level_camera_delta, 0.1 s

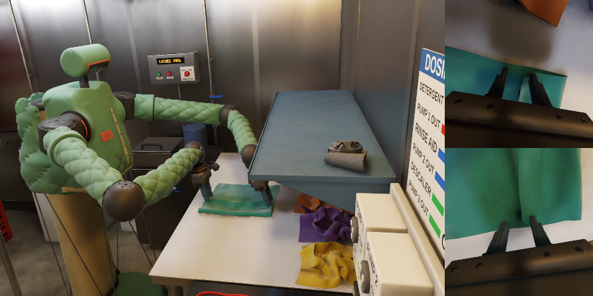R -115 724 1389, 21 97 -7, -25 -2 -97, 40. L 137 724 1319, 30 95 -9, -25 -1 -97, 40. Base. Camera 1646, -3 34 94, 100 8 0

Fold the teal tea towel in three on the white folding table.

R502499510502500499500 L504501512502500500500 B500500500
